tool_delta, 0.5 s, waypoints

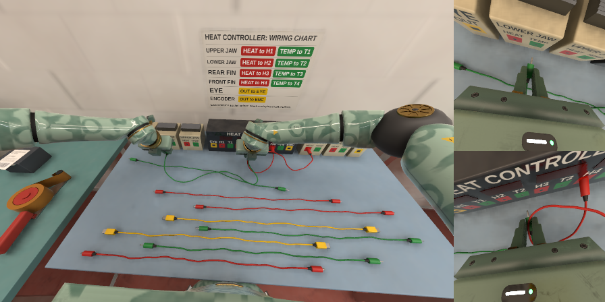R 91 480 423, 2 90 43, 100 0 -5, 13. L -259 481 445, 3 90 42, 100 -2 -5, 12. Base. Camera 535, 0 73 68, 100 0 0

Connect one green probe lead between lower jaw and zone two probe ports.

R514498507500500500488 L509503508500501500488 B500500500
